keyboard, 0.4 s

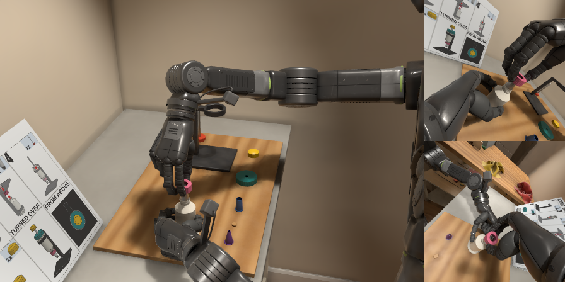R -67 544 773, 4 100 0, -32 1 -95, 26, tips 15 25 125, 24 66 126, 6 65 125, -10 43 56, -22 42 51. L -66 625 767, 19 34 92, 98 0 -20, 38, tips 15 -19 124, 24 -72 125, 6 -72 125, -10 -42 56, -22 -42 51. Base. Camera 700, 0 49 87, 100 1 0

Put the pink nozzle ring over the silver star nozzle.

R> f10 x15 L> x15
